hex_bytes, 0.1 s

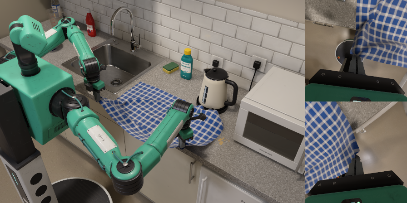R 114 1012 928, 3 100 2, 43 1 -90, 3. L -309 1016 1267, 2 100 2, 77 0 -64, 2. Camera 1139, -1 64 77, 100 1 0

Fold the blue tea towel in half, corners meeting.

7688448A37F97EA801F6775D80189A800800800F9E
